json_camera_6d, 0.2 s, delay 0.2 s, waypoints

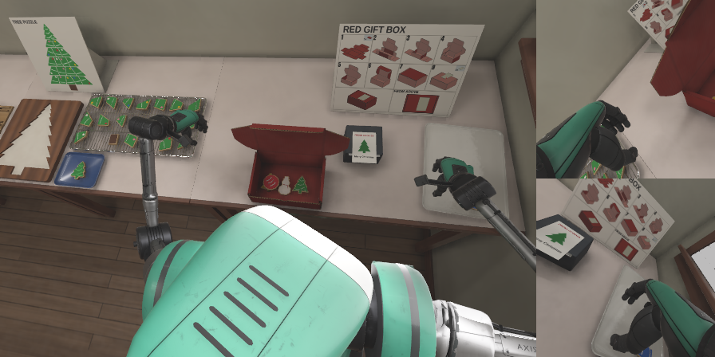R 497 7 854, 16 37 92, 28 -91 32, 62, tips 15 8 124, 24 85 126, 6 86 126, -10 41 66, -21 39 59. L -225 -139 941, 13 37 92, -46 84 -27, 36, tips 15 -22 124, 21 -72 126, 4 -72 125, -12 -73 121, -27 -75 109. Base. Camera 1764, -12 -37 -92
{"right": {"position": [0.497, 0.007, 0.854], "rotation": [-0.946, -0.209, 0.249, 0.284, -0.905, 0.316], "gripper": 0.062, "thumb": [0.015, 0.008, 0.124], "index": [0.024, 0.085, 0.126], "middle": [0.006, 0.086, 0.126], "ring": [-0.010, 0.041, 0.066], "little": [-0.021, 0.039, 0.059]}, "left": {"position": [-0.225, -0.139, 0.941], "rotation": [0.878, 0.391, -0.277, -0.462, 0.843, -0.275], "gripper": 0.036, "thumb": [0.015, -0.022, 0.124], "index": [0.021, -0.072, 0.126], "middle": [0.004, -0.072, 0.125], "ring": [-0.012, -0.073, 0.121], "little": [-0.027, -0.075, 0.109]}, "base": [0.000, 0.000, 0.000]}

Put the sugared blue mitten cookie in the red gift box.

{"right": {"position": [0.583, 0.037, 0.870], "rotation": [-0.951, -0.193, 0.242, 0.268, -0.905, 0.330], "gripper": 0.062, "thumb": [0.015, 0.008, 0.124], "index": [0.024, 0.085, 0.126], "middle": [0.006, 0.086, 0.126], "ring": [-0.010, 0.041, 0.066], "little": [-0.021, 0.039, 0.059]}, "left": {"position": [-0.225, -0.139, 0.942], "rotation": [0.876, 0.397, -0.273, -0.467, 0.841, -0.274], "gripper": 0.036, "thumb": [0.015, -0.021, 0.124], "index": [0.021, -0.072, 0.126], "middle": [0.004, -0.072, 0.125], "ring": [-0.012, -0.072, 0.121], "little": [-0.028, -0.074, 0.109]}, "base": [0.000, -0.001, 0.000]}
